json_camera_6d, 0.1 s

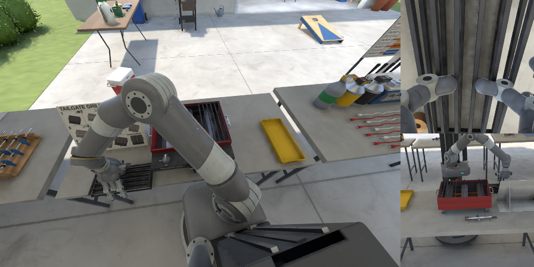R -425 241 726, 0 57 82, 13 81 -57, 24, tips 0 -26 160, 30 95 176, 0 21 161, -30 98 176. Base. Head -15 55. Camera 773, 0 -57 -82
{"arm": {"position": [-0.425, 0.241, 0.726], "rotation": [0.992, -0.106, 0.073, 0.129, 0.812, -0.570], "gripper": 0.024, "thumb": [0.000, -0.026, 0.160], "index": [0.030, 0.095, 0.176], "middle": [0.000, 0.021, 0.161], "ring": [-0.030, 0.098, 0.176]}, "base": [0.000, 0.000, 0.000], "head": [-0.263, 0.960]}

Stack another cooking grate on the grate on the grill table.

{"arm": {"position": [-0.425, 0.244, 0.728], "rotation": [0.992, -0.104, 0.078, 0.130, 0.813, -0.568], "gripper": 0.009, "thumb": [0.000, -0.004, 0.145], "index": [0.030, 0.094, 0.176], "middle": [0.000, -0.011, 0.138], "ring": [-0.030, 0.098, 0.176]}, "base": [0.000, 0.000, 0.000], "head": [-0.265, 0.959]}
